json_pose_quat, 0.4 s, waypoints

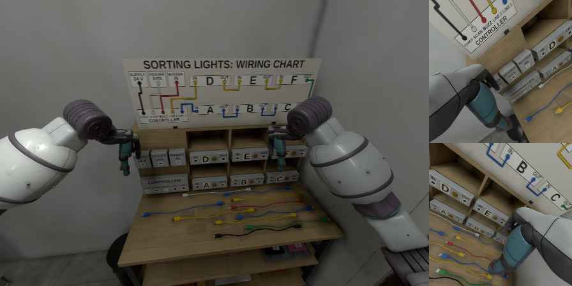R 687 -249 332, 0 -6 -100, 100 1 0, 58, tips 22 3 153, 21 109 154, 8 54 93. L 672 326 325, 0 5 -100, -100 -1 0, 57, tips 22 -4 153, 21 -109 155, 9 -54 93. Base. Head 0 29. Camera 156 -1 695, 88 0 -48, 0 -100 0
{"right": {"position": [0.687, -0.249, 0.332], "rotation": [0.020, 0.703, 0.711, -0.020], "gripper": 0.058, "thumb": [0.022, 0.003, 0.153], "index": [0.021, 0.109, 0.154], "middle": [0.008, 0.054, 0.093]}, "left": {"position": [0.672, 0.326, 0.325], "rotation": [0.017, -0.711, 0.703, 0.018], "gripper": 0.057, "thumb": [0.022, -0.004, 0.153], "index": [0.021, -0.109, 0.155], "middle": [0.009, -0.054, 0.093]}, "base": [0.000, 0.000, 0.000], "head": [-0.001, 0.501]}

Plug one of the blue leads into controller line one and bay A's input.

{"right": {"position": [0.697, -0.205, 0.279], "rotation": [0.052, 0.695, 0.716, -0.043], "gripper": 0.033, "thumb": [0.022, 0.021, 0.153], "index": [0.021, 0.091, 0.154]}, "left": {"position": [0.671, 0.328, 0.272], "rotation": [0.044, -0.719, 0.692, 0.048], "gripper": 0.034, "thumb": [0.024, -0.020, 0.139], "index": [0.025, -0.091, 0.135], "middle": [0.008, -0.055, 0.093]}}
